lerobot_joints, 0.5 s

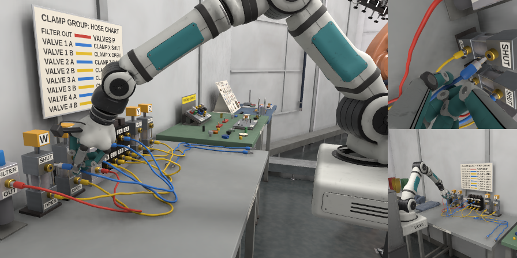R joints -28 34 89 -22 31 112, 707 291 138, 50 4 -87, 35 -92 16, 16, tips 0 -11 148, -20 6 93, 16 22 147, -7 7 147, 12 4 124. Torso joints 670. Base. Camera 159 806 393, 40 -89 -22, -91 -41 1
{"j1.pos": -28.1, "j2.pos": 34.2, "j3.pos": 89.1, "j4.pos": -22.5, "j5.pos": 30.6, "j6.pos": 111.7, "grip.pos": 10, "thumb_x.pos": 0.0, "thumb_y.pos": -11.1, "thumb_z.pos": 148.1, "index_x.pos": -20.1, "index_y.pos": 6.3, "index_z.pos": 93.0, "middle_x.pos": 15.6, "middle_y.pos": 21.6, "middle_z.pos": 147.0, "ring_x.pos": -6.6, "ring_y.pos": 7.3, "ring_z.pos": 147.1, "little_x.pos": 12.0, "little_y.pos": 3.8, "little_z.pos": 124.2, "t1.pos": 670.4, "forward.pos": 0.0, "left.pos": 0.0, "turn_left.pos": 0.0}

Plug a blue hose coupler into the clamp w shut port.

{"j1.pos": -28.7, "j2.pos": 37.2, "j3.pos": 84.0, "j4.pos": -22.1, "j5.pos": 36.7, "j6.pos": 116.5, "grip.pos": 0, "thumb_x.pos": 0.0, "thumb_y.pos": -6.2, "thumb_z.pos": 145.3, "index_x.pos": -20.0, "index_y.pos": 6.2, "index_z.pos": 93.4, "middle_x.pos": 15.6, "middle_y.pos": 21.7, "middle_z.pos": 147.0, "ring_x.pos": -3.3, "ring_y.pos": 4.6, "ring_z.pos": 145.2, "little_x.pos": 12.3, "little_y.pos": 3.8, "little_z.pos": 124.0, "t1.pos": 670.4, "forward.pos": 0.0, "left.pos": 0.0, "turn_left.pos": 0.0}
